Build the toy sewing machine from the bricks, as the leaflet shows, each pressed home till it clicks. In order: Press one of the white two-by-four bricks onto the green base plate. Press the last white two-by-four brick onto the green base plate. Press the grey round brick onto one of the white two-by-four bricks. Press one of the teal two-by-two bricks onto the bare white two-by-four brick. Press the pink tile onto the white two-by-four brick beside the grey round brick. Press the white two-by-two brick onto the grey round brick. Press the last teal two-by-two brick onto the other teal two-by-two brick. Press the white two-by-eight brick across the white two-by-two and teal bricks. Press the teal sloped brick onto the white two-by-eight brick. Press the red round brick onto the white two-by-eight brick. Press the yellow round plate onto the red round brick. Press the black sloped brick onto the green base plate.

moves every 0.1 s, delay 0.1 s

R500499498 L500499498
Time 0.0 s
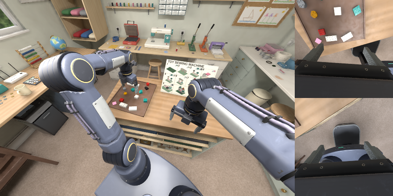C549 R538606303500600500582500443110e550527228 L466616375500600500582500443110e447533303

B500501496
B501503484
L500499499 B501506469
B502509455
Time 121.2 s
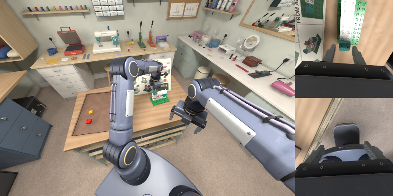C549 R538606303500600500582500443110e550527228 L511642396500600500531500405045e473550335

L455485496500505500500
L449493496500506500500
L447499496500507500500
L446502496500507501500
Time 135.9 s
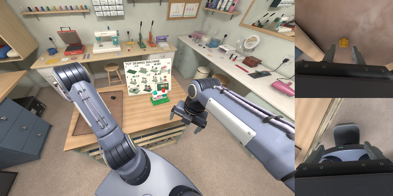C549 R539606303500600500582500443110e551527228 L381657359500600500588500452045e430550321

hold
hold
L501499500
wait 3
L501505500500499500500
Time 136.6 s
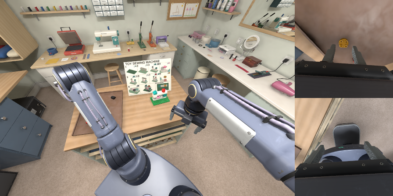C549 R539606303500600500582500443110e550527228 L381657360500600500588500452045e430550321

L501512502500498500500
L501516502500498500500
L500516500
L500512498
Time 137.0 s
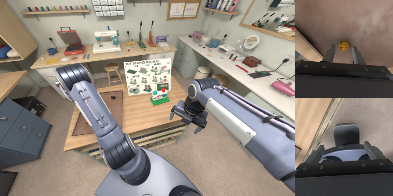C549 R539606303500600500582500443110e550527228 L382662361500600500589500454045e429552324

L500508498
L500504499
hold
hold
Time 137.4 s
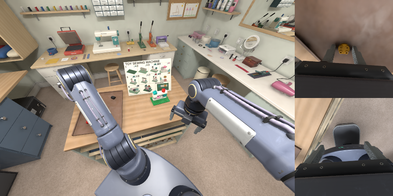C549 R539606303500600500582500443110e551527228 L381666360500600500589500454045e428554325

L500498499500500500460
L500498499500500500460
L501499499500500500460
hold
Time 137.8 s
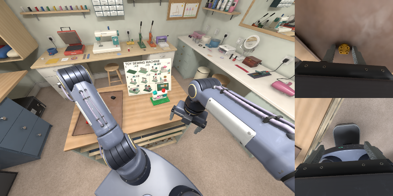C549 R539606303500600500582500443110e550527228 L381666361500600500589500454045e428555325

hold
L500499498500500500469
hold
hold
hold
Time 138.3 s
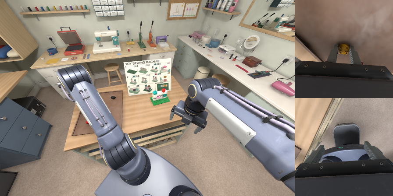C549 R539606303500600500582500443110e551527228 L381666360500600499589500454030e428555325

L500491500
L500482500
L501473499
L501470498
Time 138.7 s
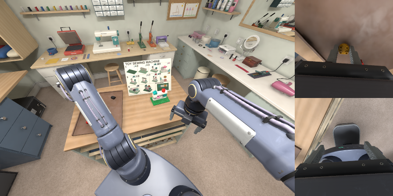C549 R539606303500600500582500443110e551527228 L381661360500600499589500454030e429553324

L500479498
hold
hold
hold
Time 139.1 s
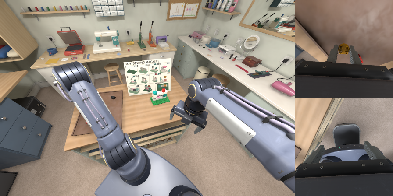C549 R539606303500600500582500443110e550527228 L381654360500600499589500454030e431549321

hold
hold
L510496501500501500500
L522493504500503500500
L538490509500504500500
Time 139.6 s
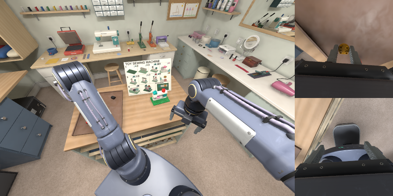C549 R539606303500600500582500443110e551527228 L384654361500600499588500453030e431549320

L548488513500506500500
L554486515500507500500
L554486514500507500500
L554486514500508499500
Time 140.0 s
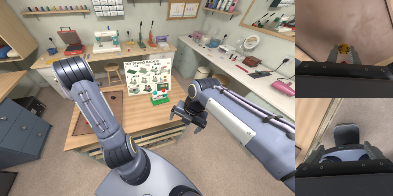C549 R539606303500600500582500443110e550527228 L405649367500600499584500445030e439542316

L552487514500508499500
L551488513500508500500
L552489512500509500500
L554489514500509500500
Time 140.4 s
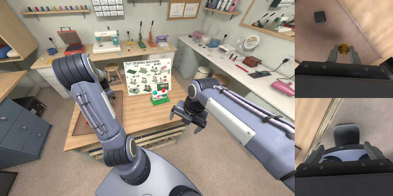C549 R539606303500600500582500443110e550527228 L427644373500600499576500435030e444538313

L554489515500509500500
L553490515500509499500
L553491514500509499500
L554491513501509500500
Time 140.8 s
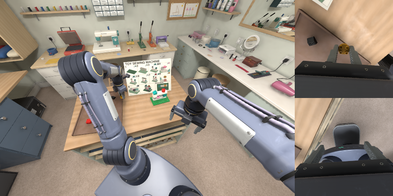C549 R538606303500600500582500443110e550527228 L450639380500600499567499426030e448538314

L555492513501509500500
L555492514500509500500
L554494514500509499500
L555495514500509499500
